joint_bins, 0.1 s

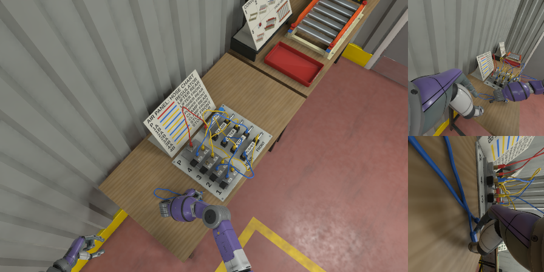R joints 116 14 -126 68 70 -101 86, 535 -239 834, -51 -51 -70, 72 -70 -2, 13, tips 15 27 124, 15 67 125, 6 43 74, -10 40 66. L joints 97 56 -28 95 106 -86 33, 500 202 1193, -23 -64 -73, -94 34 0, 13, tips 15 -27 125, 15 -67 126, 7 -44 74, -10 -40 66. Torso joints 407. Base. Camera 207 -118 2370, 38 -20 -90, -50 -87 -2

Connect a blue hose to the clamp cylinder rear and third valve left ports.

128 128 128 128 128 128 128 20 128 130 128 128 126 128 128 128 128 128 128 128 128 128 128 128 128 128 128 35 128 128 128 128 128 128 128 128 128 128 128 128 128 128 128 128
